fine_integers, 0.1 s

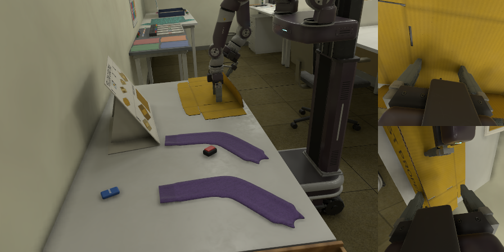R 433 -71 100, 58 2 -81, 81 3 58, 94. L 471 73 15, 0 0 -100, -1 -100 0, 94. Base. Camera 673 1447 556, -3 -89 -45, -99 8 -8
43343,-7077,9985,18313,19089,6131,9400,47140,7336,1475,31415,-217,78,9400,0,0,0

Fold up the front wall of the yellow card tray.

41940,-7091,9882,18303,19090,6138,9400,46768,7459,143,31416,-407,-24,9400,-23,-2,0
